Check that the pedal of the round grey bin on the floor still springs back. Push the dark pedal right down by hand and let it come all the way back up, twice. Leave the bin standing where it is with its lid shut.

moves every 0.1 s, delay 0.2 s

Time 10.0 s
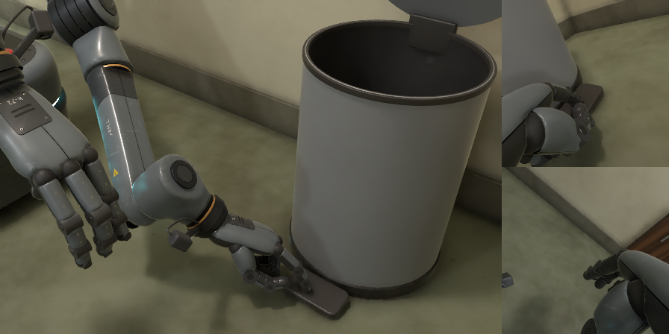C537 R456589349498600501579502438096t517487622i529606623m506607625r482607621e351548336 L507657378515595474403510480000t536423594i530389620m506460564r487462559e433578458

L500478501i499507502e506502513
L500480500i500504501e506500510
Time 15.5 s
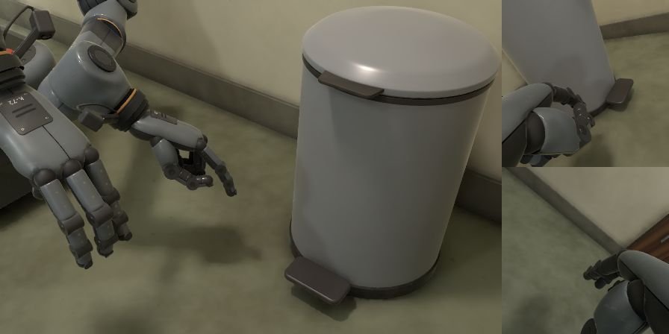C537 R456589349498600501579502438096t517487622i529606623m506607625r482607621e351548336 L479625398513596474403508479000t536423594i529391621m506460564r487462559e433585495

hold
hold
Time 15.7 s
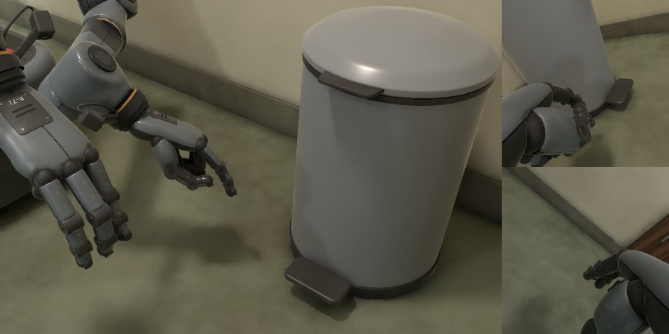C537 R456589349498600501579502438096t517487622i529606623m506607625r482607621e351548336 L479625398513596474403508479000t536423594i529391621m506460564r487462559e433585495

hold
hold
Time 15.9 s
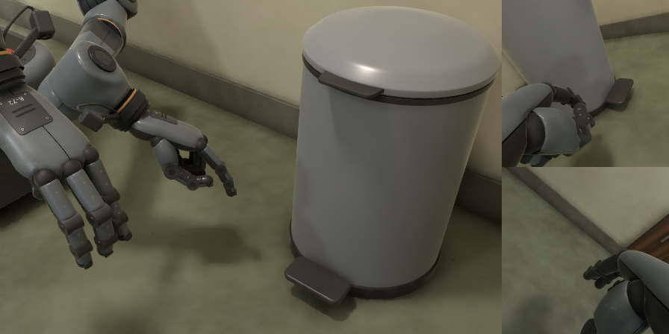C537 R456589349498600501579502438096t517487622i529606623m506607625r482607621e351548336 L479625398513596474402508479000t536423594i529391621m506460564r487462559e433585495

hold
hold
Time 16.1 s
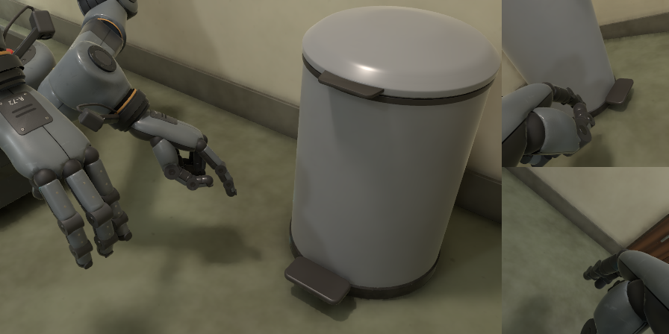C537 R456589349498600501579502438096t517487622i529606623m506607625r482607621e351548336 L479625398513596474402508479000t536423594i529391621m506460564r487462559e433585495

done
